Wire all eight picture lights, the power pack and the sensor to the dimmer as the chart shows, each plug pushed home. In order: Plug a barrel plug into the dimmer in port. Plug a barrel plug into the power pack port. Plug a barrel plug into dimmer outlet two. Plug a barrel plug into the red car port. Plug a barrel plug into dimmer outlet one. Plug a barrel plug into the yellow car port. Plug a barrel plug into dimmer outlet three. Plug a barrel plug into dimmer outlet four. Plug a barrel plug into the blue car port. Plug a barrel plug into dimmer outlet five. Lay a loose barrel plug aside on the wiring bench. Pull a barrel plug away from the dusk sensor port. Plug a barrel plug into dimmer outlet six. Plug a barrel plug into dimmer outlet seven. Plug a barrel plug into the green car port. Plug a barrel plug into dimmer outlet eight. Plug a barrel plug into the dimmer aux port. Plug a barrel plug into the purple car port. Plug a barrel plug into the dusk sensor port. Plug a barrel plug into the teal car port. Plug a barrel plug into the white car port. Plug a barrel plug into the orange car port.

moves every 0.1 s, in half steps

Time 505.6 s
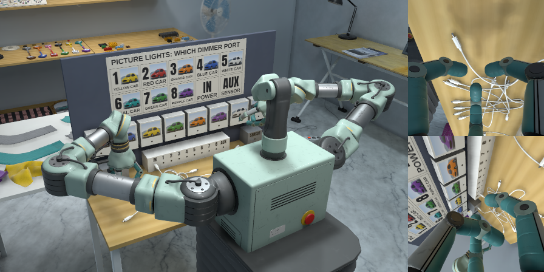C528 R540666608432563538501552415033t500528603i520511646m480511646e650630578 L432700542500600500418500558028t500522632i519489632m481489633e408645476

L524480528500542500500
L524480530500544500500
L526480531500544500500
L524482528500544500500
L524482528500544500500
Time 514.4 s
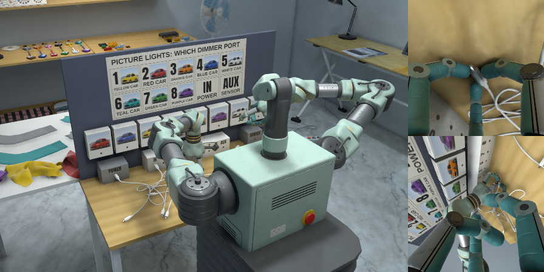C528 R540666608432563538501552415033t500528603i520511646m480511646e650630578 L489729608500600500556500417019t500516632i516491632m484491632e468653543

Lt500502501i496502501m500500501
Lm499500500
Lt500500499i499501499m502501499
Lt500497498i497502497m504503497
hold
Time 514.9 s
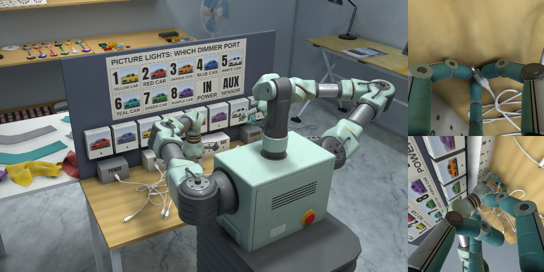C528 R540666608432563538501552415033t500528603i520511646m480511646e650630578 L489729608500600500556500417015t500517632i512493631m486492631e468653543

L499494496t500497499
L499486496m502501500
L499478496i499501499m501501500
L501474496i500501500m500500501
L501474496m500501500
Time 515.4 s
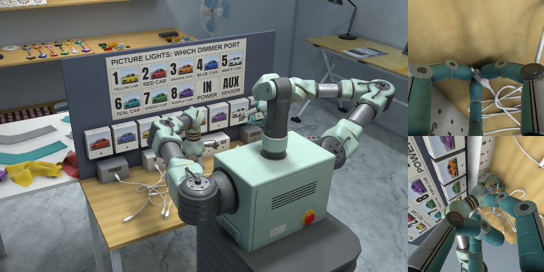C528 R540666608432563538501552415033t500528603i520511646m480511646e650630578 L489726608500600500556500417014t500516632i512493631m487492632e467652542

L500474498i499502500m501501500
L499478498
hold
L499492496
hold
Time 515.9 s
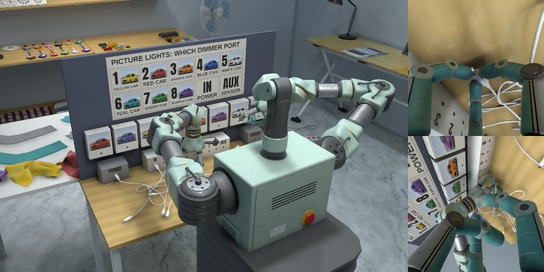C528 R540666608432563538501552415033t500528603i520511646m480511646e650630578 L489723608500600500556500417014t500516632i512493632m487492632e467649542

hold
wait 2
L495484497500498500500
L490468498500494500500
L484450498500488500500
L482442498500484500500
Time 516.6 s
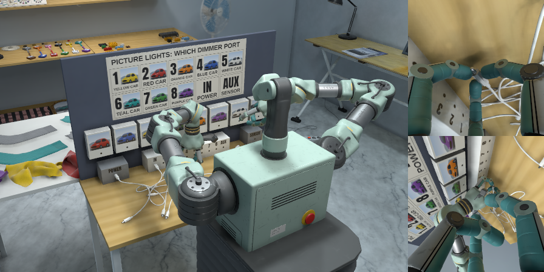C528 R540666608432563538501552415033t500528603i520511646m480511646e650630578 L487718609500600500558500419014t500516632i512493632m487492632e466647542

L481438494500478500500
L480436489500474498500
L481436485497470497500
L479438485495468495500
L481444483494466492500
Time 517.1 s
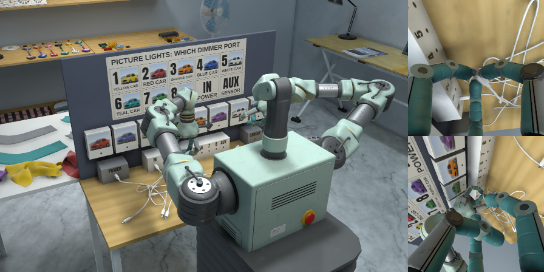C528 R540666608432563538501552415033t500528603i520511646m480511646e650630578 L483705607501600499574498432014t500516632i512493632m487492632e463638540

R499496496 L481448483492466490500
R490496491500500502500 L483452484492466490500
R479496485499498504500 L484456482493466488500
R466496480497498505500 L484460482493466486500
R458496476497498505500 L482460481491466486500
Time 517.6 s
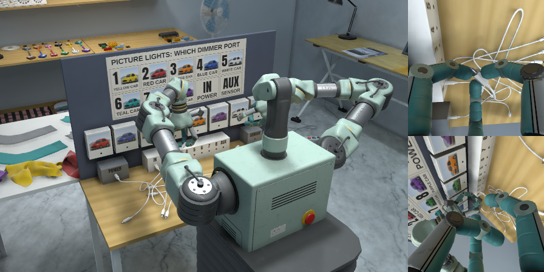C528 R537666607431562537500552414033t500528603i520511646m480511646e648629580 L480695604511599495588488455014t500516632i512493632m488492632e460633537

R453496473496498507500 L484462482493468484500
R453496473496498507500 L484464482493468484500
R453496473496498509500 L484468480496468483500
R451496470496498507500e458482523 L484470482496468483500e467508484
R451498470496498507500 L484472480496468483500
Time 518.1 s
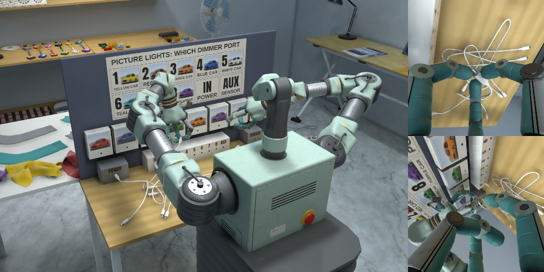C528 R526665601427559534499549413033t500528603i520511646m480511646e639625585 L476687601525597495594474479014t500516632i512493632m488492632e453632533

R451496472498496508500 L484474480496468483500
R453494473498496510500 L485474478498468481500
R453496473496498509500e455492525 L485474478498468481500t500497499m501502499
R453494473496498507500 L485474478500468482500
R451494474496498507500 L487474478501468480500
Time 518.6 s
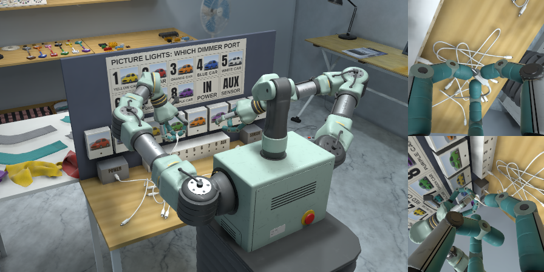C528 R515665595423555531497546411033t500528603i520511646m480511646e629623590 L473682597539592501592461504014t500515632i512493632m488492632e442633526

R452496475496498507500 L487478476503470480500
R453496473496498507500 L487480476503470478500
R453496473496498507500e450500521 L487480476505470479500
R453496473496498509500 L487480476505470479500
R453496473496498509500 L489482475507472479500
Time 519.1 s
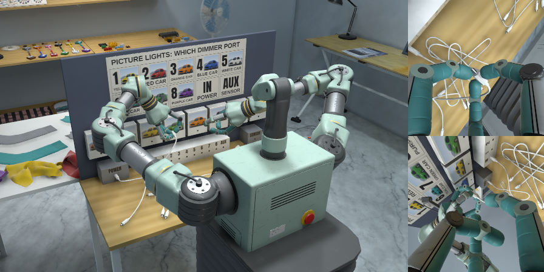C528 R505664590419552528496543410033t500528603i520511646m480511646e618622594 L471677593551585515581447523014t500515632i512493632m488491632e429638515

R453496473496496507500e446504518 L489484475507472479500
R453496473496496507500 L491488475509472478500m501503499
R453494473496498507500 L491490475509472478500
R453498473496498507500 L493492478508476481500
R455496473496498507500e446508512 L496492483508480485500
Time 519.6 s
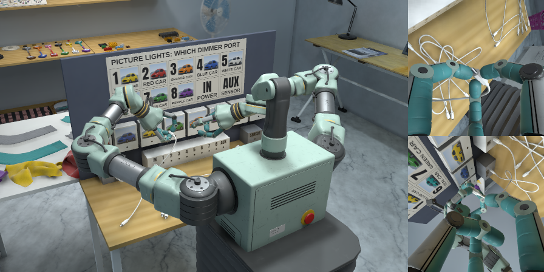C528 R494664584416548525496540408033t500528603i520511646m480511646e606623598 L469675589559574532565433535013t500515632i512493632m488491632e419646502

R460498476496498507500 L498494489504488491500
R469496483
R482498490499500504500
R493496494
Lm501504498
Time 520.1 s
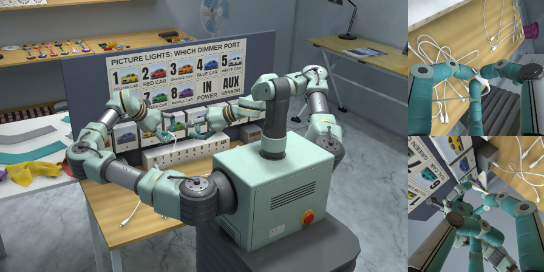C528 R487664581414545523495538408033t500528603i520511646m480511646e599625600 L468674588560571537560429537013t500515632i512493632m488491632e417648499

hold
hold
hold
hold
Lt500497499
L504498499
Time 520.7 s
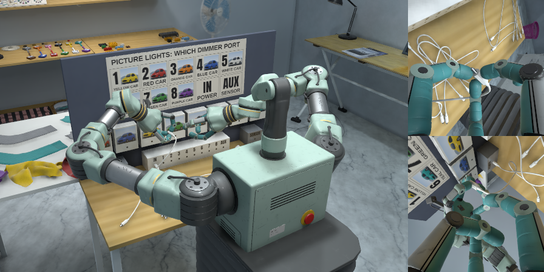C528 R487664580414545523495538408033t500528603i520511646m480511646e599625600 L468674588560571536560429537013t500515632i512493632m488492632e417648499

hold
Lt500497498
hold
hold
Li498502499m501504497
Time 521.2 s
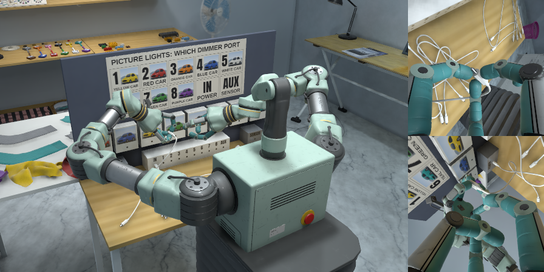C528 R487664580414545523495538408033t500528603i520511646m480511646e599625600 L469674588560571536560429537013t500515632i512493632m488492632e417648500

R498500500501496502500 Lm502504497
R489506502507492504500
R480512508513490507500
R471518510517488508500e484556515
R466520513514488509500e483582519
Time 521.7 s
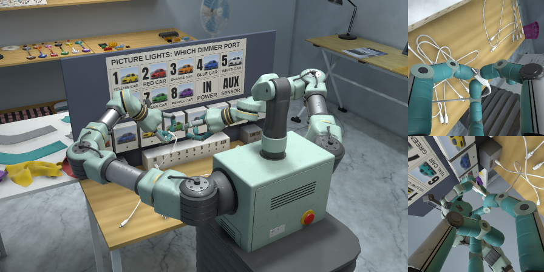C528 R484665582411541521499544410033t500528603i520511646m480511646e598630601 L469674588560571536560429537013t500515632i512493632m488492632e417648500

R464520514509492506500e479590518
R463518516505496505500
R462518514e470554507
R464514512
R471510512
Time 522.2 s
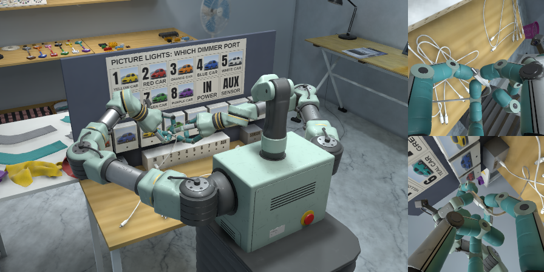C528 R475670585409537519501547412033t500528603i520511646m480511646e592644604 L469674588560571536560429537013t500515632i512493632m488492632e417648500

R480504508
R491502504
hold
hold
hold
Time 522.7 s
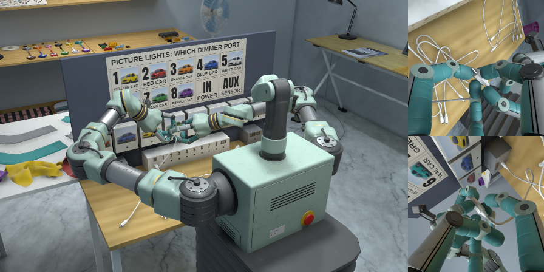C528 R472671587409537519501547412033t500528603i520511646m480511646e590646604 L469674588560571536560429537013t500515632i512493632m488492632e417648500

R499500496
R497500493e493516503
Le501504502
hold
hold
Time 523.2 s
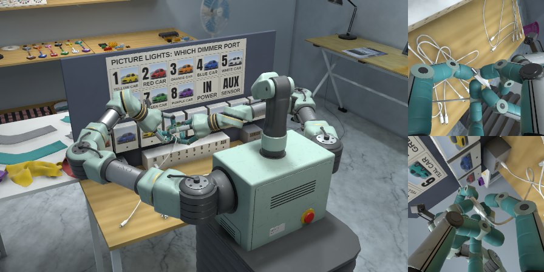C528 R472672586409537519501547412033t500528603i520511646m480511646e589647604 L468674588560571537560429537013t500515632i512493632m488492632e417648500

hold
hold
hold
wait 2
Ri495497501m505498501
hold
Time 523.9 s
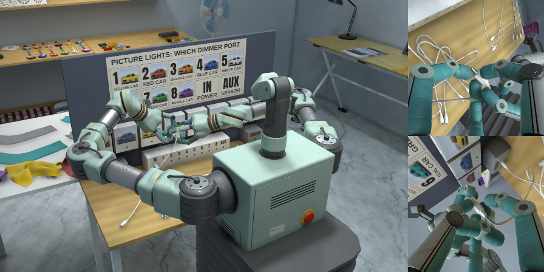C528 R472672586409537519501547412031t500528603i518510647m481511647e589647604 L468674588560571537560429537013t500515632i512493632m488492632e417648500

Rm505498501
Ri495497501m505497501
Ri495497500m505497500
Ri495497500m505497500
Ri494496499m507496499
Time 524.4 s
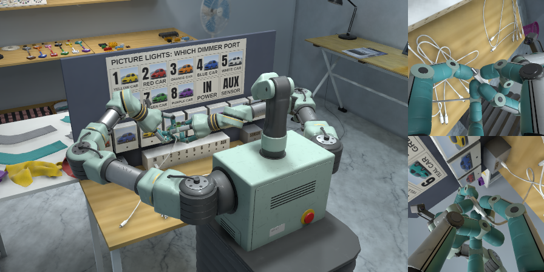C528 R472672586409537519501547412023t500528603i513507648m487507649e589647604 L468674588560571537560429537013t500515632i512493632m488492632e417648500

Ri494497499m507496498
Ri493497498m508496497
Ri491497497m509496497
Ri489497495
Ri488497495
Rt500500499m509497496 Li498503499m501504499
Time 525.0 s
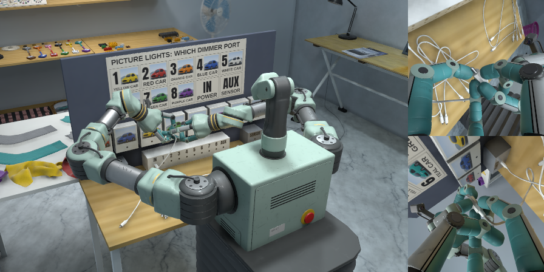C528 R472672586409537519501547412020t500528603i511506649m487505650e589647604 L468674588560571537560429537013t500515632i512493632m488492631e417648500

Ri488498495
Lt500498499i498502499m500503499
Lt500499499i499500499m500501499
Lt500501500i501499500m499499500
Lt500502500i502499500m498499500
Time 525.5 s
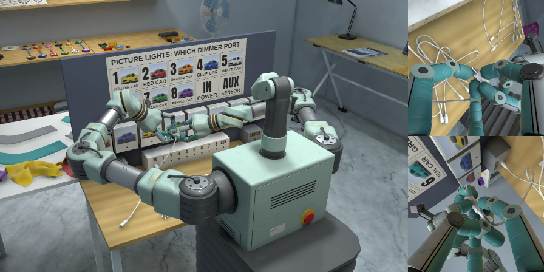C528 R472672586409537519501547412020t500528602i510506648m487505649e589647604 L468674588560571537560429537014t500516632i512493632m488492631e417648500

Lt500503500i503498500m497498500
Lt500504500i504498500m495498500
Lt500505500i505497500m495498500
Lm496499501
Lm497499501
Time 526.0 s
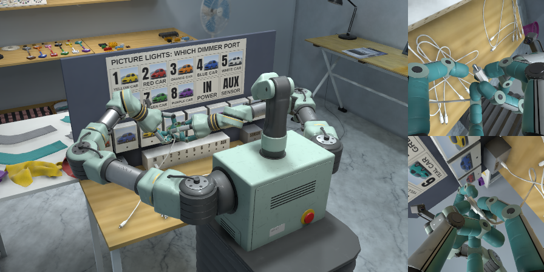C528 R472672586409537519501547412020t500528602i509505648m486505649e589647604 L469674588560571536560429537026t500522632i518490633m483490632e417648500

hold
Lt500500501
hold
hold
hold
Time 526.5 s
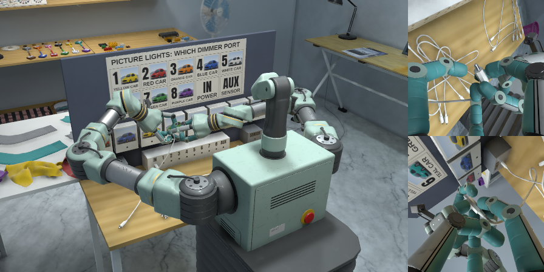C528 R472672586409537519501547412020t500528602i509505648m486505649e589647604 L468674588560571537560429537028t500522633i519489633m481489632e417648500

hold
hold
hold
L497496505
L491496512
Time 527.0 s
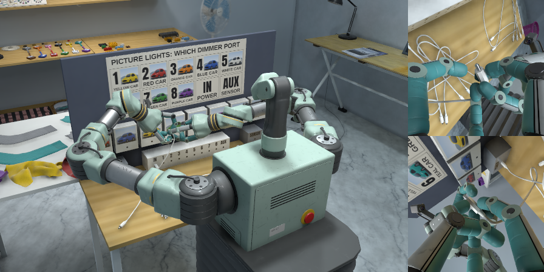C528 R472672586409537519501547412020t500528602i509505648m486505649e589647604 L468674588560571537560429537028t500522633i519489633m481489632e417648500

L485496521
L480496524
L475488521
L473480512
L473474502
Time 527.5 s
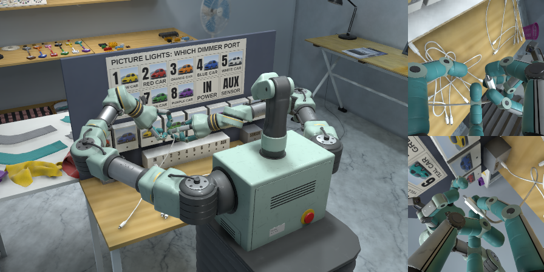C528 R472672586409537519501547412020t500528602i509505648m486505649e589647604 L463673593561571536560429537028t500522633i519489633m481489632e419647503

L475472494
L476470490
L478470489
L482472488
L486478489
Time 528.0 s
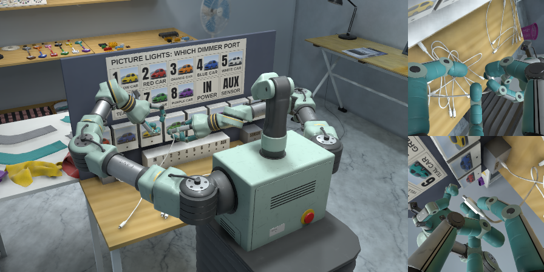C528 R472672586409537519501547412020t500528602i509505648m486504649e589647604 L457667592560571537560429537028t500522633i519489633m481489632e418643502

L492484492
hold
hold
hold
hold
hold
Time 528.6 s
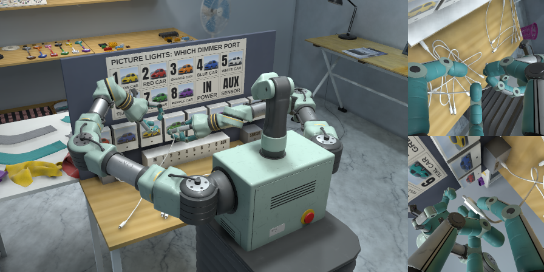C528 R472672586409537519501547412020t500528602i509505648m486504649e589647604 L456665591560571536560429537028t500522633i519489633m481489632e418642501

L491498484499492504500
R502500499 L479496468496486509500
R504506499503500495500 L462496450493476513500
R506514501507498489500 L455496438488470516500
R506524508510498482500 L452498433486466515500
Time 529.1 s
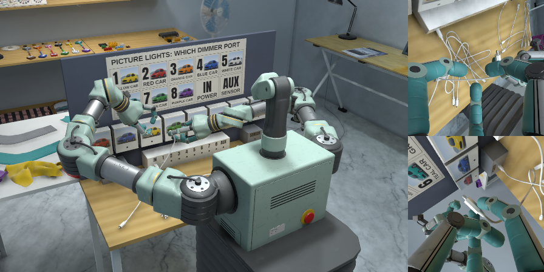C528 R472674587410540519503549413020t500528602i509505648m486504649e589647604 L449665582548577541559437550028t500522633i519489633m481489632e414640492

R507532512511500478500 L452496433486466515500
R509538514512500474500 L455498438484466515500
R509540516511500472500e481466495 L456498441484466515500
R509542516511500472500 L460498442483466512500
R507544516510502474500 L464498442483466512500
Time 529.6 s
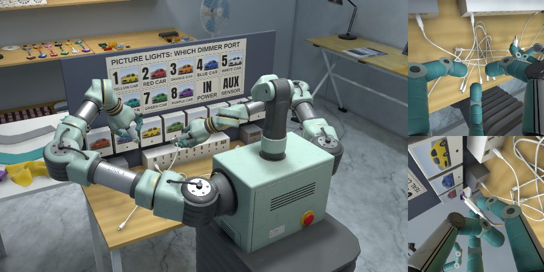C528 R474684590420555524514555418020t500528602i509505648m486504649e586640603 L438666569528586542548450572028t500522633i519489633m481489632e410635478

R505542515510502474500e466472494 L469494446483466510500
R505544515509502471500 L473496449483466510500
R503544515507502471500 L479500450484464509500
R503544515507502471500 L484502453484464507500
R503544515506504473500 L488502456484464507500
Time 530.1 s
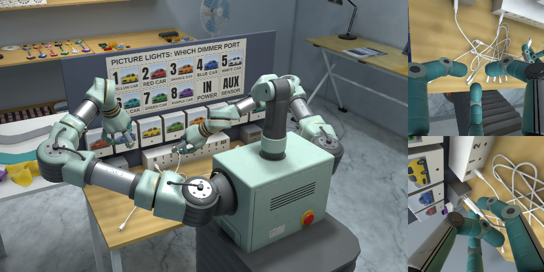C528 R474695594434569529525556421020t500528602i509505648m486504649e578635602 L432666557512593536529462588028t500522633i519489633m481489632e409631470

R501542515506504473500 L490504457483464504500
R501542515506504473500e445484487 L491508457483464504500
R501544515505504470500 L491514457483464502500
R500544516504506472500 L491518457485464503500
R500548518504506472500 L493524457484462500500
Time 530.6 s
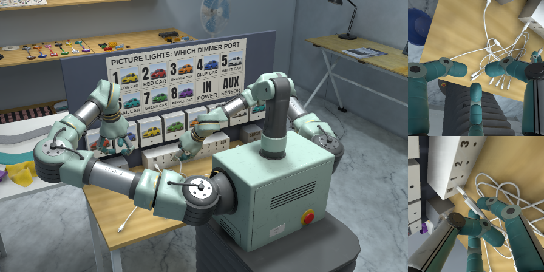C528 R474705598452581534534553422020t500528602i509505648m486504649e566631599 L429670547501597526503474597028t500522633i519489633m481489632e409629467

R497550522504506474500 L495526460484462500500
R494550525503504478500 L497528460484462500500
R493548531501504486500 L499532461486464499500
R490542535 L499534459486464497500
R489532537 L501538459486464497500
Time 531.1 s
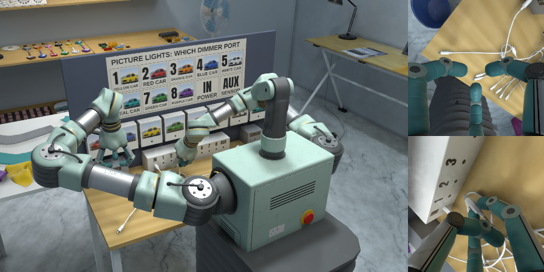C528 R472717605463586536539549422020t500528602i509505648m486504649e557636597 L427677538497599514474486595028t500522633i519489633m481489632e408630464

R491520531 L503540462486462497500
R495508519500500500500 L505542462488462497500
R498502508 L507544463489462495500
L509548461489462493500
L511548463491462494500
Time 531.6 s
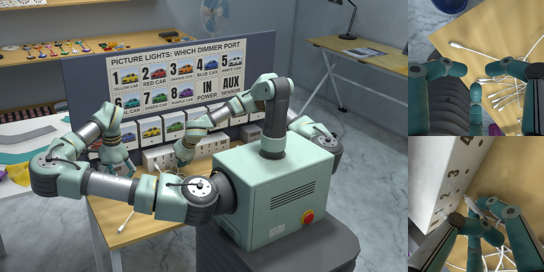C528 R471719609464586536539549422020t500528602i509505648m486504649e556639597 L428688529498600504446496584028t500522633i519489633m481489632e407635461

L511542470493466494500
L511532478495474497500
L509518486497484497500
hold
hold
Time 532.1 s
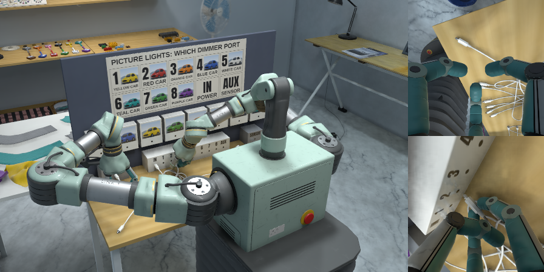C528 R471719609463586536539549422020t500528602i509505648m486504649e556639597 L430694525500600500434500575028t500522633i519489633m481489632e406640459

hold
hold
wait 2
R504496501
L504496501
hold
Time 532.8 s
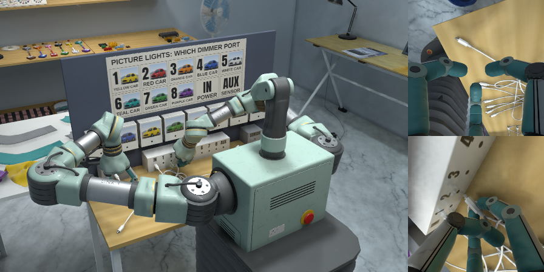C528 R471719609464586536539549422020t500528602i509505648m486504649e556639597 L430694525500600500434500575028t500522633i519489633m481489632e406640459

hold
hold
R502498500506500501500
R500500502509500504500e493500496
R500500502511500507500 Le501494504
R498500501510500509500
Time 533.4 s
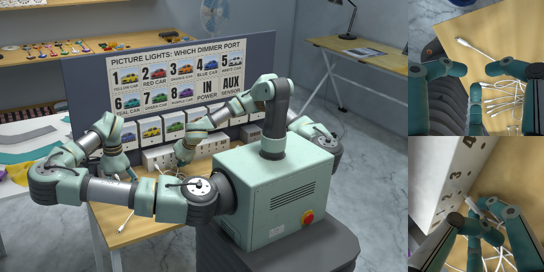C528 R471719609462583540538553424020t500528602i509505648m486504649e556639597 L430694525500600500434500575028t500522633i519489633m481489632e406640459

R499500504511500507500
R499502504511500507500
hold
R500498500505500503500
hold
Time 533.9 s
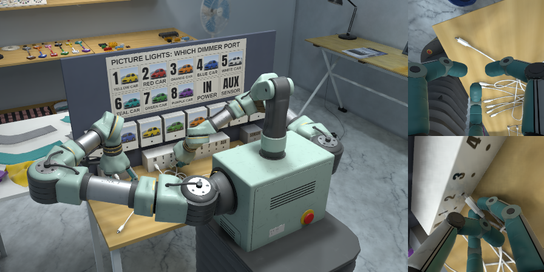C528 R470720610458579545535560428020t500528602i509506648m486504649e556640597 L430694525500600500434500575028t500522633i519489633m481489632e407639459

hold
hold
hold
hold
R502498500i497498498
R500498502t500500499i495497496
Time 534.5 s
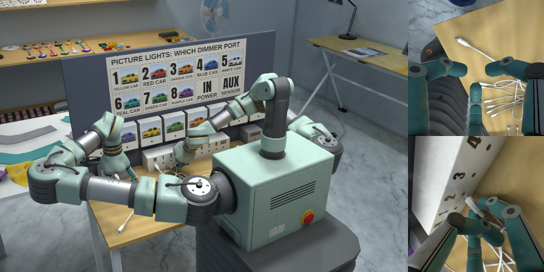C528 R470720610458579546535560428020t500528602i509505648m486504649e555640597 L430694525500600500434500575028t500522633i519489633m481489632e407639459

R499498504i493495495
R499498504i489495493
Ri486495492
R501496502i483496491
hold
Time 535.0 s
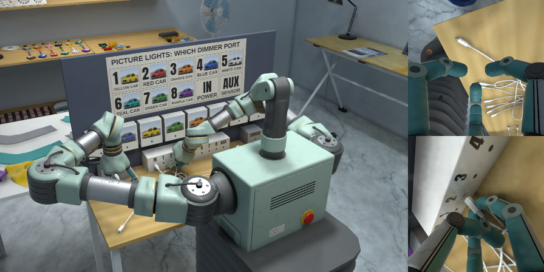C528 R469720611458579546535560428019t500528601i509503646m487503649e555640597 L430694525500600500434500575028t500522633i519489633m481489632e407639459

hold
hold
hold
Rt500500501i502501500m508501496
Rt500501500i504502500m512502494
